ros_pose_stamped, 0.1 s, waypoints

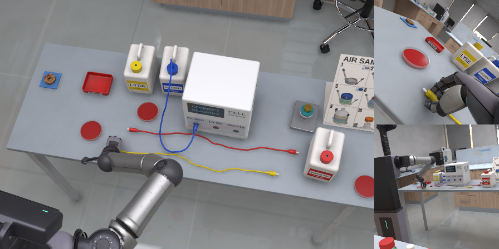R 516 -86 863, 9 17 -98, 98 -19 6, 17, tips 13 23 104, 18 53 105, 3 52 105, -11 51 102. Base. Camera -174 -448 2538, 42 4 -91, -3 -100 -6
pose: {position: {x: 0.5156, y: -0.0858, z: 0.8632}, orientation: {x: -0.767, y: -0.634, z: -0.090, w: 0.037}}
gripper: {position: 0.0168}
thumb: {thumb_x: 0.0127, thumb_y: 0.0231, thumb_z: 0.1042}
index: {index_x: 0.0179, index_y: 0.0529, index_z: 0.1052}
middle: {middle_x: 0.0035, middle_y: 0.0521, middle_z: 0.1051}
ring: {ring_x: -0.0109, ring_y: 0.0508, ring_z: 0.1024}
base: {forward: 0.0000, left: 0.0000, turn_left: 0.000}

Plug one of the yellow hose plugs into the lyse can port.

pose: {position: {x: 0.5145, y: -0.0858, z: 0.8860}, orientation: {x: -0.768, y: -0.634, z: -0.089, w: 0.038}}
gripper: {position: 0.0072}
thumb: {thumb_x: 0.0125, thumb_y: 0.0281, thumb_z: 0.1042}
index: {index_x: 0.0179, index_y: 0.0467, index_z: 0.1052}
middle: {middle_x: 0.0034, middle_y: 0.0458, middle_z: 0.1052}
ring: {ring_x: -0.0110, ring_y: 0.0427, ring_z: 0.1024}
base: {forward: 0.0001, left: 0.0007, turn_left: -0.001}
